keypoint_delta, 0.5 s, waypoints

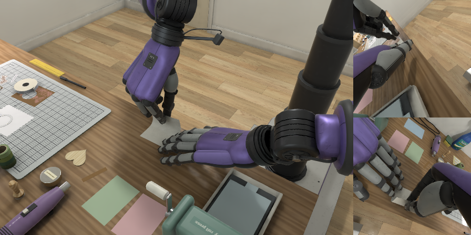R -36 618 699, 14 97 20, -67 24 -70, 0, tips 26 71 218, 29 93 221, 11 79 110, -18 75 98, -39 73 89. L 126 712 529, -5 100 0, 77 4 -64, 51, tips 97 -182 130, 47 -251 170, 7 -268 179, -31 -254 170, -69 -212 153. Camera 1438, 0 67 74, 100 -1 0

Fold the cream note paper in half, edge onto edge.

R475507467523483528518493524t502515495i503482494m500499500r500500500l501499500 L498503500502497499508502493t500500500i500500500m499503504r500500500l499497496
